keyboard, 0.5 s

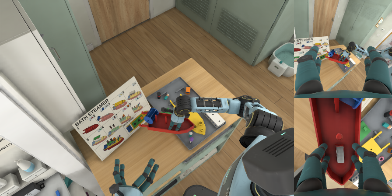R 88 1093 528, -13 99 11, 21 -8 97, 61, tips 19 -47 137, 19 31 138, -19 31 138, -19 -45 138. L -81 748 200, 20 18 96, 92 -38 -12, 112, tips 19 66 131, 19 -66 131, -19 -66 131, -19 66 131. Base. Camera 1241, -5 85 53, 100 6 0

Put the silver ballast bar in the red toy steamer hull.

R> a32 s26 q12 z51
